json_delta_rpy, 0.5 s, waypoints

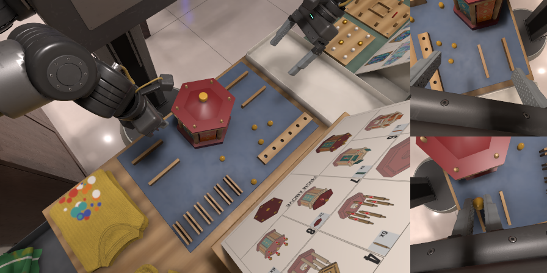R 412 -116 212, 3 31 -95, 100 -9 0, 16. L 493 251 230, -15 -54 -83, -88 45 -13, 110. Base. Camera 666 -186 703, -28 23 -93, 67 74 -1

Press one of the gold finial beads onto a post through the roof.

{"right": {"position": {"x": -17.6, "y": 43.4, "z": 0.6}, "rotation": {"roll": -0.1, "pitch": -0.1, "yaw": -16.2}, "grip": 0.00}, "left": {"position": {"x": 0.0, "y": 0.2, "z": -0.3}}}
